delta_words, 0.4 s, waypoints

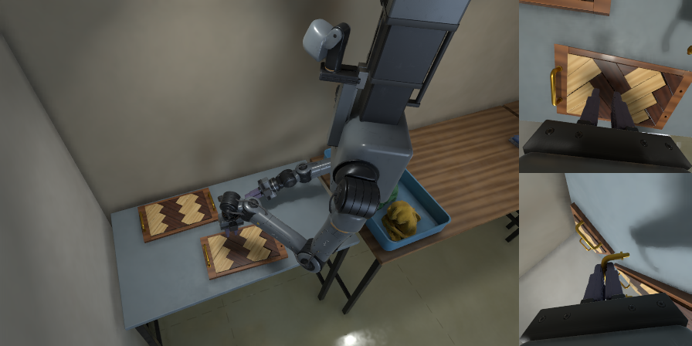R -8 1225 922, -88 39 -27, 46 82 -34, 9. L -75 1196 718, -1 100 0, 95 1 31, 24. Camera 1305, 3 75 66, 100 -4 0

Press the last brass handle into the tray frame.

R right 4 up 4 near 11 tipaway 7 ccw 4 tipleft 14 close 3 L right 53 up 4 away 40 tipaway 0 open 1
